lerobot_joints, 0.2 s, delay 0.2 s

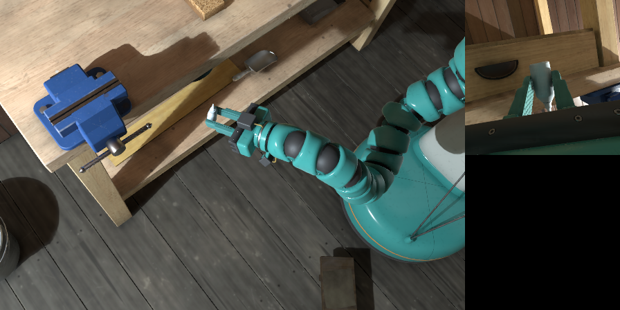R joints 24 17 -27 26 -93 -27 -166, 666 -485 800, 35 -87 -34, 93 37 0, 28. Torso joints 275. Camera 977 -160 1732, -28 -23 -93, -77 63 8
{"j1.pos": 23.9, "j2.pos": 17.1, "j3.pos": -26.5, "j4.pos": 25.6, "j5.pos": -92.6, "j6.pos": -26.7, "j7.pos": -166.3, "grip.pos": 25, "t1.pos": 274.6}

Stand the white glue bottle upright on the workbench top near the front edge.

{"j1.pos": 23.7, "j2.pos": 16.8, "j3.pos": -26.6, "j4.pos": 25.7, "j5.pos": -92.7, "j6.pos": -26.5, "j7.pos": -166.1, "grip.pos": 23, "t1.pos": 322.5}
